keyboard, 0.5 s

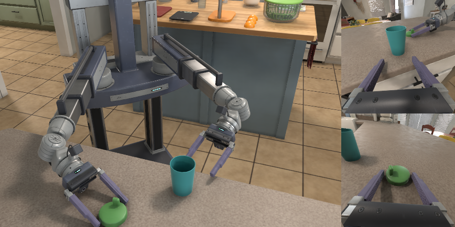R -157 609 517, 72 36 -60, -64 0 -77, 80. L 76 598 666, -58 31 -75, -79 0 61, 80. Camera 622, -1 54 84, 100 1 0

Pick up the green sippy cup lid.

R> d5 f1 s3 x40
